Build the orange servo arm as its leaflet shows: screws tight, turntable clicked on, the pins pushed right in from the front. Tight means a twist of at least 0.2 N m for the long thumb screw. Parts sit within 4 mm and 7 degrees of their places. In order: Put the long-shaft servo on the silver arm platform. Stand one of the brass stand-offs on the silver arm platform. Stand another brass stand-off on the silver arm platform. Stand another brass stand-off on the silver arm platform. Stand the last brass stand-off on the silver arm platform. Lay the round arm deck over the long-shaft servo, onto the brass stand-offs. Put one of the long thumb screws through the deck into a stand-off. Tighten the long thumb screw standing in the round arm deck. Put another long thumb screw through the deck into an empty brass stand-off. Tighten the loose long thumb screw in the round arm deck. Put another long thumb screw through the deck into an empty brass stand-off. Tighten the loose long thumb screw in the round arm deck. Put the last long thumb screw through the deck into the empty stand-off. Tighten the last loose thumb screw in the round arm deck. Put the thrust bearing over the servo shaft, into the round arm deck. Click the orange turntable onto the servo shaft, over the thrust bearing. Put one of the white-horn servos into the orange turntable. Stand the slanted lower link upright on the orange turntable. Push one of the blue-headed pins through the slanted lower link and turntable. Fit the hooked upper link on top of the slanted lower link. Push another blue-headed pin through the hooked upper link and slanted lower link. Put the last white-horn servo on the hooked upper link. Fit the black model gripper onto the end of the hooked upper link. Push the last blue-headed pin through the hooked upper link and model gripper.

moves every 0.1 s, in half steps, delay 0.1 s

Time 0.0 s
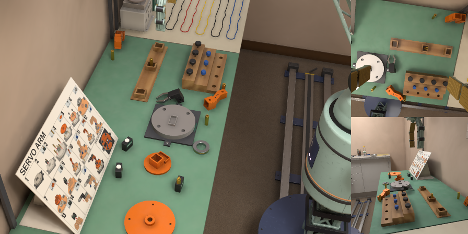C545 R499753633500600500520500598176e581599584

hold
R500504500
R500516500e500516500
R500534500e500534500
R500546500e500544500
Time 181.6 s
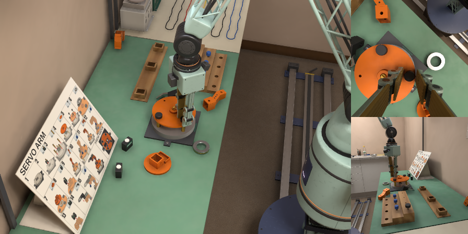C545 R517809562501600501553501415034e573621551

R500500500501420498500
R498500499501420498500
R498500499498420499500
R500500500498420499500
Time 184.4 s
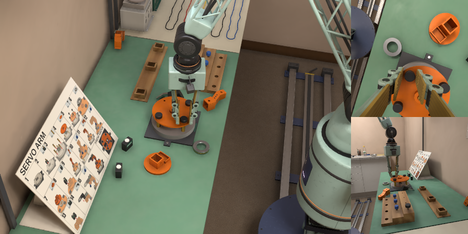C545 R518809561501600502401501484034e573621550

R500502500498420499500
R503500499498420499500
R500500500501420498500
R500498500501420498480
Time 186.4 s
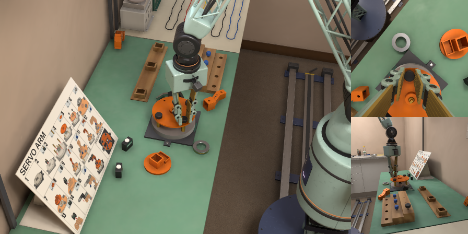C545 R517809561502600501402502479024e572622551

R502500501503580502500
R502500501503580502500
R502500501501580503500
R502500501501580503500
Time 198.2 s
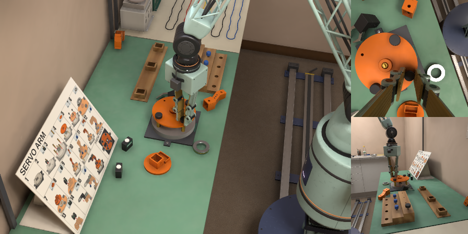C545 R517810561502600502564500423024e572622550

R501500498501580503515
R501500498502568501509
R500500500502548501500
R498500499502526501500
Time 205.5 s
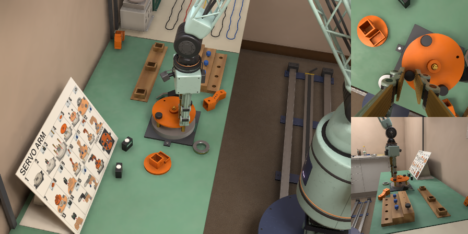C545 R517810561501600501507499600024e572622551

R504498500503580499500
R506498499503582499500
R503498499503582499500
R503498499503580499500
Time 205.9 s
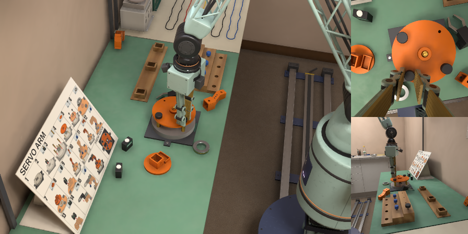C545 R517810561501600501563499578024e572622551

R503498499500580500500
R503498499502582501500
R503498499502582501500
R503498499500580500500
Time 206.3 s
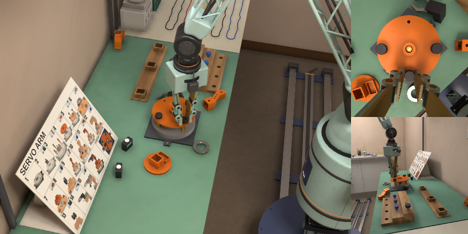C545 R517810561500600502596499527024e572622550

R503498499498580499500
R503498499500582500500
R503498499503582502500
R501498498502580501500
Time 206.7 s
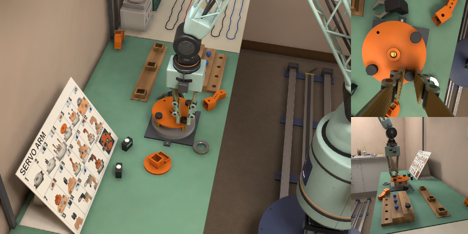C545 R517810561501600502594500466024e572622550

R501498498499580502500
R501498498499582502500
R503498499502580501500
R501498498502580501500
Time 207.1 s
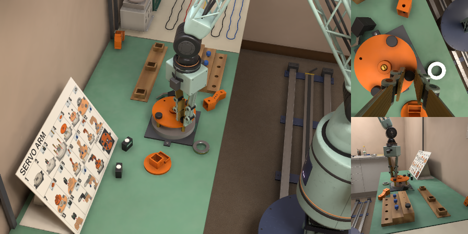C545 R517810561501600501557500418024e572622551

R501498498502580501514
R501498498502566501509
R501498498502548501500
R501498498501526503500
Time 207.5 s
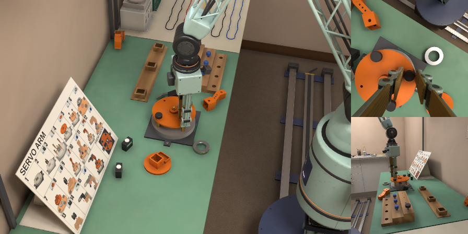C545 R517810561502600502511501401035e572622550

hold
R502498501500502500500
R500500500
hold
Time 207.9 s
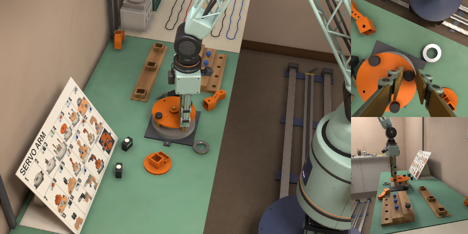C545 R518810561501600502506501400033e573622550

hold
hold
R499500502500464500500
R499500502498430499500
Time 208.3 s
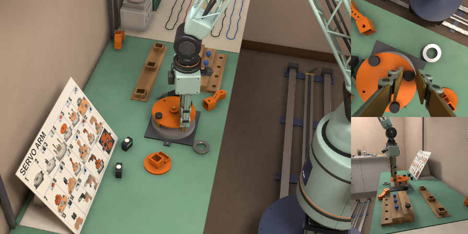C545 R517810561501600502517502401033e572622550

R500500500498420499500
R500500500498420499500
R500500500498420499500
R500500500500420500500
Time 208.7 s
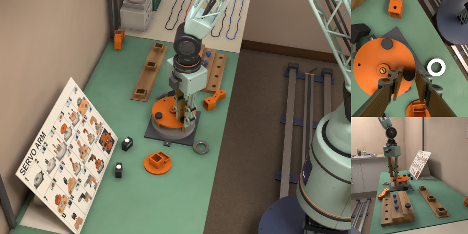C545 R517810561501600501571500429033e572622551

R500500500501420498500
R500500500499420497500
R499500502498420499500
R502500501498420499500
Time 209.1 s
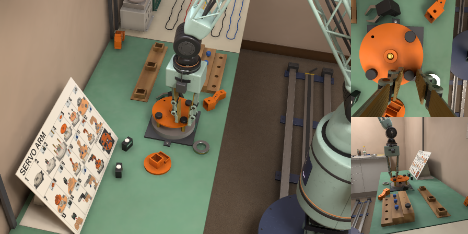C545 R517810561501600502599499483033e572622551

R502498501498420499500
R500500500498420499500
R500500500500420500500
R500500500501420498500
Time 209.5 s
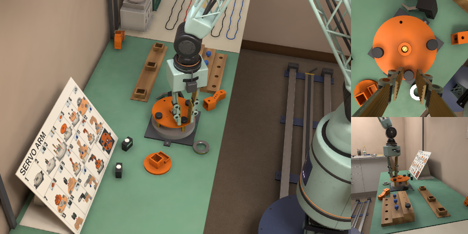C545 R517810561501600501590499544033e573622551

R501500498499420497500
R500500500498420499500
R499500502498420499500
R500500500498420499500
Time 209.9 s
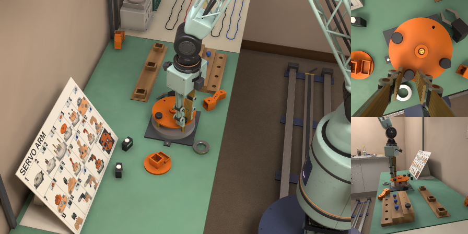C545 R517810561501600501548498588033e573622551

R498500499499422497500
R500500500501420498500
R500500500500420500500
R500500500498420499500
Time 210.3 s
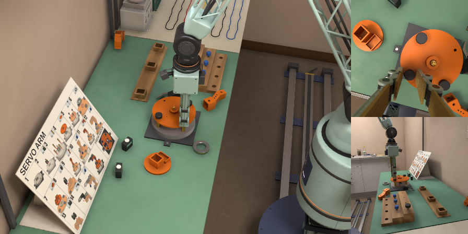C545 R517810561501600502489498599033e572622550

R500500500498420499500
R500500500498420499500
R500500500498420499500
R500500500500420500500
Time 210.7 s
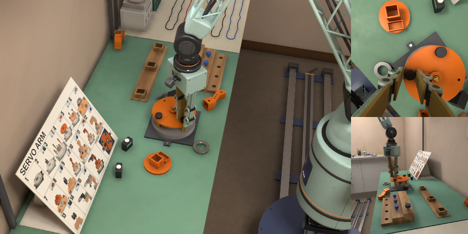C545 R517810561501600501434500575033e572622551

R500500500500420500500
R500500500499420497500
R499500502499420497500
R500500500498420499500
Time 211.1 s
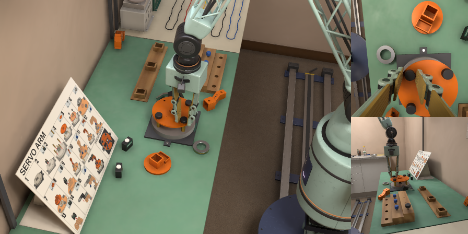C545 R518810561502600502403501522033e572622551

R500498500498420499500
R500502500500420500500
R500502500500422500500
R500500500498422499500
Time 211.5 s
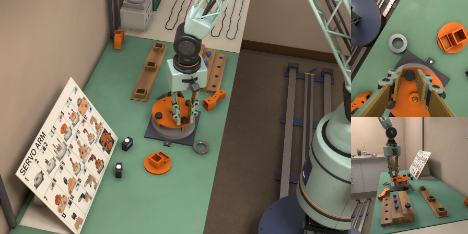C545 R518810561501600502407501462033e572622550

R498500499499420497500
R500500500498420499500
R500500500498420499481
R501500503500432500500
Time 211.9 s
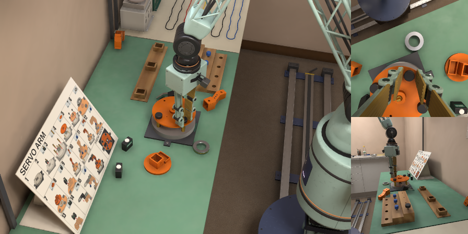C545 R518810561501600501446502416033e572622551

R500500500500454500500
R502502501500476500500
R502502501501490498500
hold
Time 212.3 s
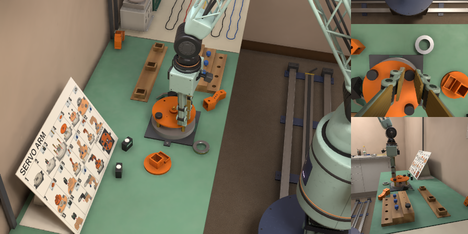C545 R517810561501600502468502405024e572622550

hold
R502502501500536500500
R502500501502570501500
R502500501502580501500
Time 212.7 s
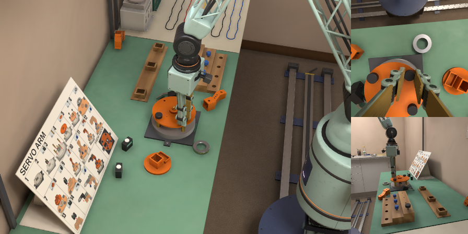C545 R517810561501600501445502416024e572622551

R503500499502582501500
R503500499502582501500
R503500499502582501500
R503502499500580500500
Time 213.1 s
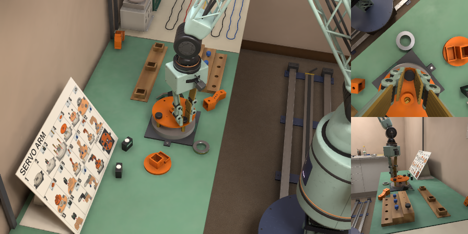C545 R517810561501600502407501463024e572622550

R502502501500580500500
R502502501502582501500
R502502501502582501500
R502502501499580502500
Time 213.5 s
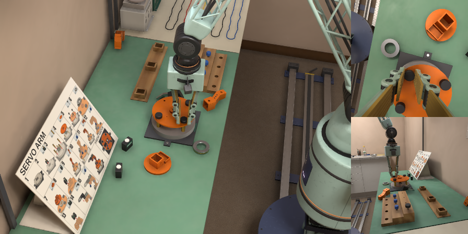C545 R517810561501600502403501523024e572622550

R502500501499582502500
R503500499504582500500
R503500499504580500500
R504500500501580503500
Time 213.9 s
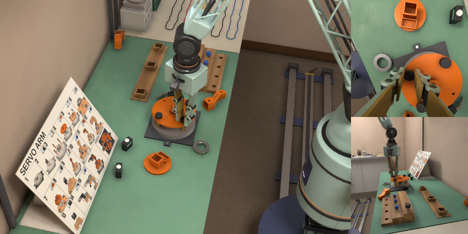C545 R517810561502600503433499574024e572622550

R504498500498582503500
R503500502501582498500
R502498501502582497500
R503498499503582499500
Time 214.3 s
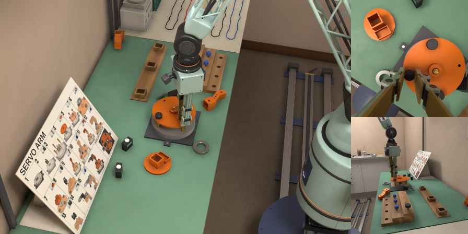C545 R517810561502600501489499599024e572622551

R503498499501582503500
R503500499502580501500
R502500501503580499500
R502500501502582501500
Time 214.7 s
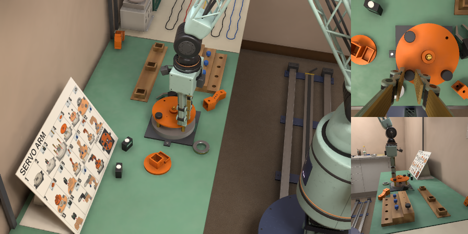C545 R517810561501600501547498588024e572622551

R502500501502582501500
R502500501503580499500
R501500498500582500500
R503500499502582501500
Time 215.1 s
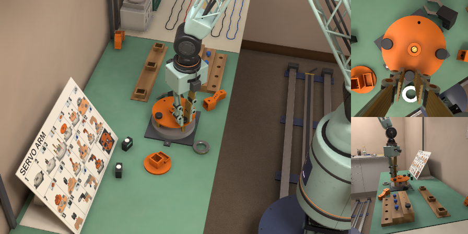C545 R517810561501600501590499545024e572622551

R503498499502580501500
R503498499500580500500
R503498499500582500500
R503498499500582500500
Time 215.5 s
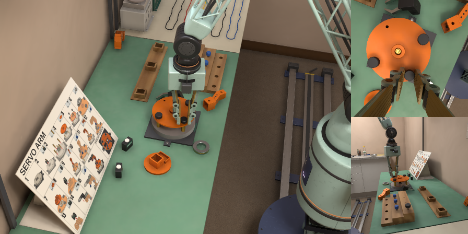C545 R517810561501600501599499486024e572622551

R503498499502582501500
R502498501502580501500
R503500499502564501500
R504500500500542500500
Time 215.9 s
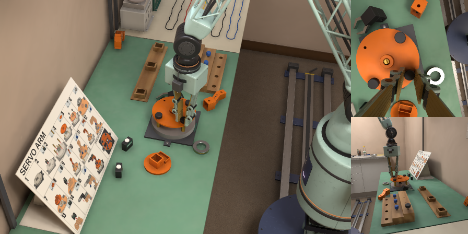C545 R517810561501600502577500437025e572622550

R503500499500522500500
hold
hold
R503500499500520500500
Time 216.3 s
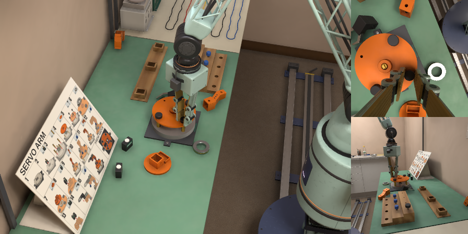C545 R517810561501600502572501430024e572622550

R503498499500532500500
R503498499500524500500
hold
hold
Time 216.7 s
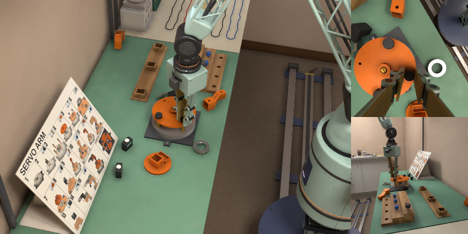C545 R517810561501600502561501421024e572622550

R501498498498502499515
R501498498498502499510
hold
hold
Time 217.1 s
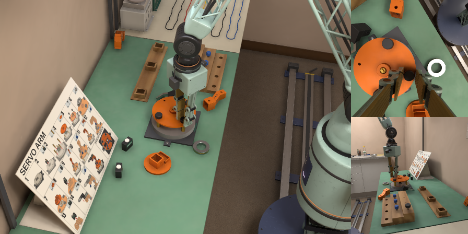C545 R517810561501600501560500420035e572622550

hold
R500494500
R500484500
R500468500
R501452498
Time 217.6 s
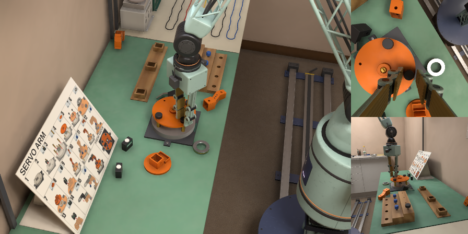C545 R517807561501600501560500420035e576620550

R501440498
R499440497
R498454499
R498472499
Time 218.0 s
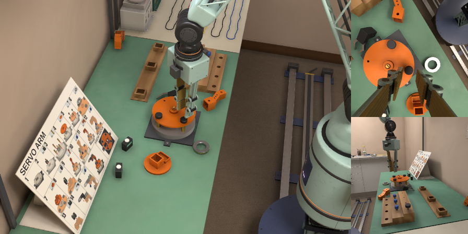C545 R517795561501600501560501420035e586614548

R500488500
hold
R500500500
hold
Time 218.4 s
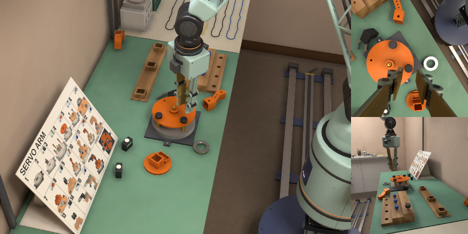C545 R517792561501600501560500420035e587613548

hold
B500496500
B500490500
B500482500
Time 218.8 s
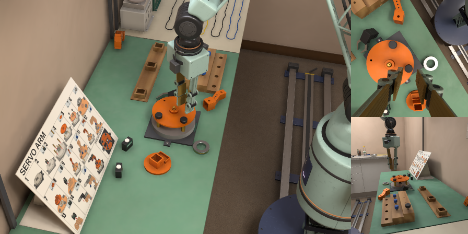C545 R518792562501600502560500420035e587613550

B500474500
B500467500
B500461500
B500455500
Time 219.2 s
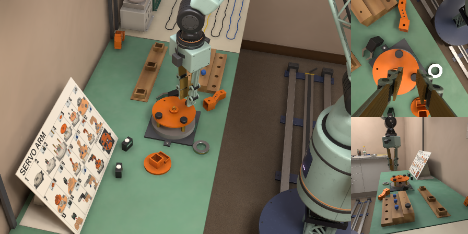C545 R520792573501600502560500420035e590613563

B500450500
B500445501
B500441501
B499438500
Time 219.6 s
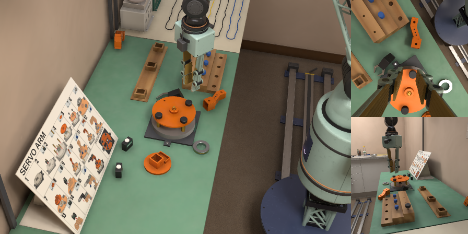C545 R525792595501600501560500420035e594613586

B499436500
B500434500
B500432500
B500432500
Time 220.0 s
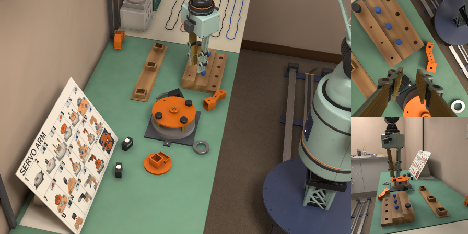C545 R530792623501600501560500420035e600613614

B500433501
B499436501
B499438500
B500440500
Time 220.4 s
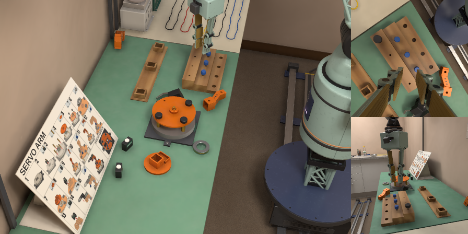C545 R537792651501600501560500420035e606613642

B500444500
B500449500
B500454500
B500460500
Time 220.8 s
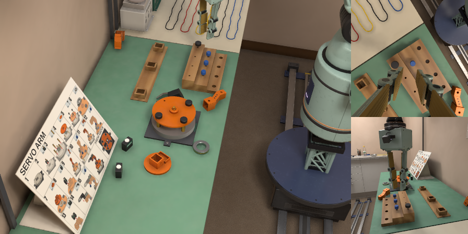C545 R541792674501600501560500420035e611613664

B500467500
B499474500
B499481500
B501488500
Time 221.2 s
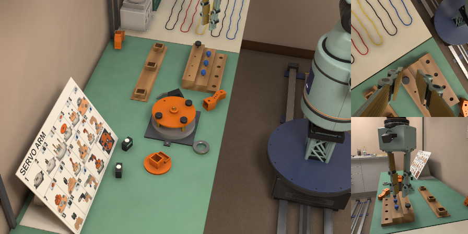C545 R544792688501600501560500420035e614613676

hold
hold
hold
hold
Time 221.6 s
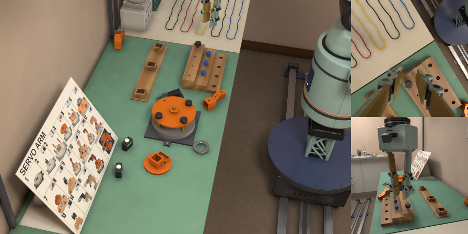C545 R544792689501600501560500420035e614613677

hold
hold
R500500500500496500509
R498502499500490500500
R497504498500482500500
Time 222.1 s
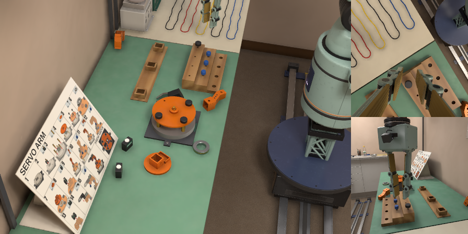C545 R544792689501600501562500422037e613614677

R496504495500476500500
R494506494500470500500
R494508494500464500500
R494510494500462500500
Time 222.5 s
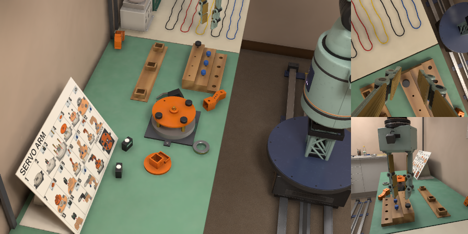C545 R543794688501600502577500436044e612614676

R494508494500464500500
R493508493497464501500
R493508493497462501500
R494508494500462500500
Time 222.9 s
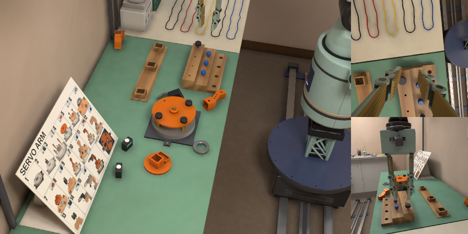C545 R542795687501600501592500460044e610615676

R494508494500464500500
R493508496500464500500
R493508496500464500500
R493508493500464500500
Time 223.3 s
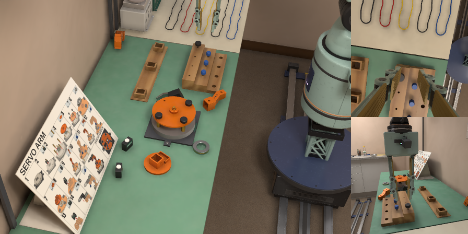C545 R540797686501600501599499488044e607617675

R493506493499464502500
R494508494497462501500
R494508494498462499500
R492508495500464500500
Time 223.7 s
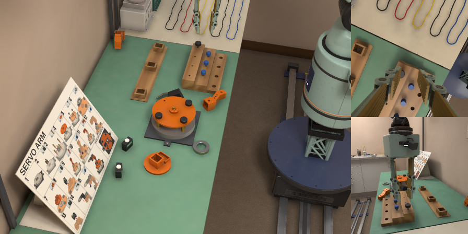C545 R539799684501600501599499516044e605618675

R494508494500464500500
R494508494499464502500
R493508493499464502500
R495508492500462500500
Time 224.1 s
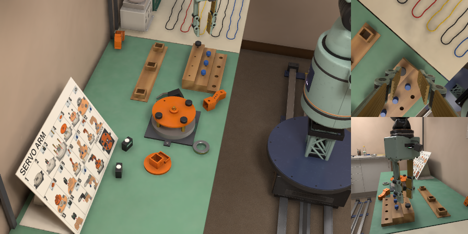C545 R537801683500600501590500543044e604619675

R493510493500462500500
R494508494500464500500
R494508494500464500500
R494508494498464499500
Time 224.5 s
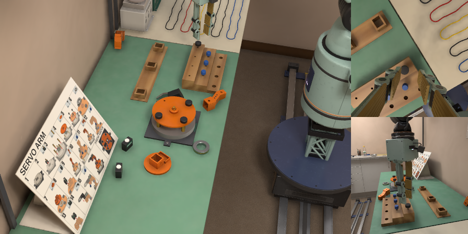C545 R536802681500600501574499567044e601620674

R494508494498464499500
R494508494499464502500
R494508494499464502500
R495508497500466500500
